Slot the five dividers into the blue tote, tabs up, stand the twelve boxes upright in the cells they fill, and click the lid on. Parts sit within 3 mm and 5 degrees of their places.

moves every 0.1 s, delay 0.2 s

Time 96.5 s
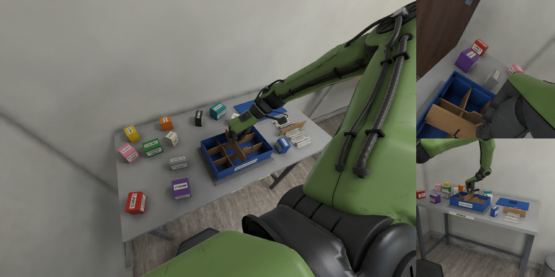C552 R531624347492600498405492471000t515539624i517552626m506544563r490543556e584522322 E475552

hold
hold
R500501500
R500506500e500507500
R499515501e500516500
R499522501e500522500
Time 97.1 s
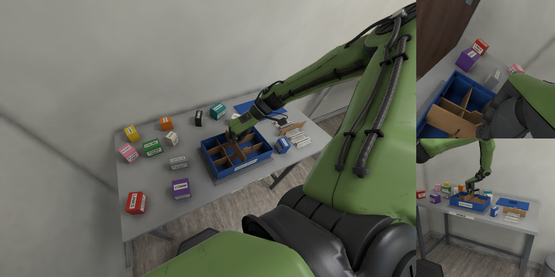C552 R532625347493600498405492471000t515539624i517552626m506544563r490543556e584523322 E475552

R499523501e500523500
R499519500e500519500
R500510500
hold
hold
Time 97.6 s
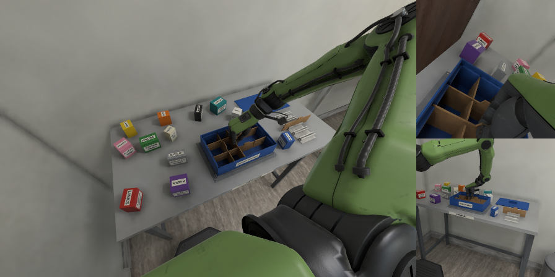C552 R531625347492600498405492471000t515539624i517552626m506544563r490543556e584522322 E475552

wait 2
Rt502507498i501493498
Rt500502500i500498500
Rt500499500i500501500
Rt500498500i500502500
Rt500497499i499505500
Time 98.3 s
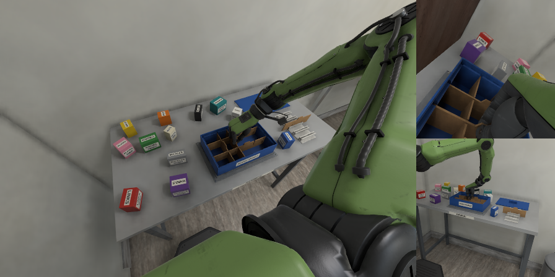C552 R531625347492600498405492471000t515538624i517552626m506544563r490543556e584522322 E475552

Rt500495500i499508500m500500501r500500501
Rt500495500i498512500m500499505r500499505
Rt500498500i499508498m500500506r500497506
Ri499503499m500500504r500498507
Rt500501500m500498504r500499505
